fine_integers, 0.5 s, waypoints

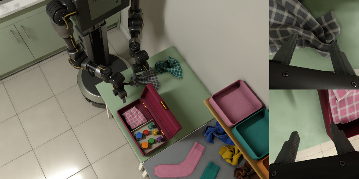R 501 -161 101, 23 -1 -97, 97 -13 23, 57. L 424 51 71, 10 -9 -99, -34 -94 5, 60. Base. Camera 1045 -541 1753, -30 27 -91, 61 79 3
50111,-16149,10075,22326,19613,2485,5697,42446,5102,7089,30202,-5229,1807,6001,0,0,0

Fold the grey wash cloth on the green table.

43339,-16125,9605,22769,19826,2025,5999,42529,4509,6749,30143,-5541,1776,6001,-1,0,-2
